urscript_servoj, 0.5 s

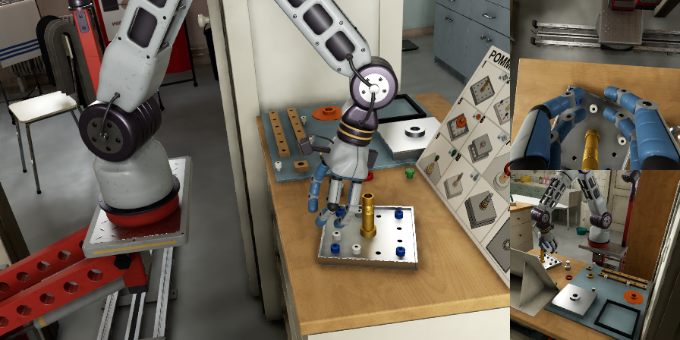R joints 22 28 115 -11 56 -109, 655 -193 71, -35 -4 -94, -9 100 0, 29, tips 18 -23 147, 18 22 147, -18 21 147, -18 -21 147. Torso joints 403. Base. Camera 520 -952 600, 2 87 -48, 99 -8 -11
servoj([0.3825, 0.4809, 2.0050, -0.1966, 0.9820, -1.9110])
rq_move(197)
set_thumb([0.018, -0.023, 0.147])
set_index([0.018, 0.022, 0.147])
set_middle([-0.018, 0.021, 0.147])
set_ring([-0.018, -0.021, 0.147])
set_torso([0.403])
set_base([0.000, 0.000, 0.0000])

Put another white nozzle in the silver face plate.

servoj([0.1509, 0.4652, 1.9334, -0.0910, 1.0883, -1.7338])
rq_move(184)
set_thumb([0.018, -0.025, 0.147])
set_index([0.018, 0.026, 0.147])
set_middle([-0.018, 0.026, 0.147])
set_ring([-0.018, -0.026, 0.147])
set_base([0.000, 0.000, 0.0001])
